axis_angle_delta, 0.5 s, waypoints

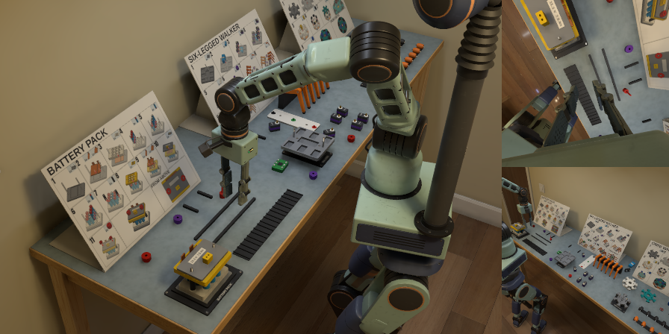R 397 128 164, 0 0 -100, 92 -39 0, 36. Base. Camera 46 1272 1173, 21 -76 -61, -96 -27 1

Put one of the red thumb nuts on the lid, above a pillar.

position: -5.0 -19.5 -1.0; rotation: -0.03 0.02 -1.00 8.8
base: 0.0 0.0 0.0
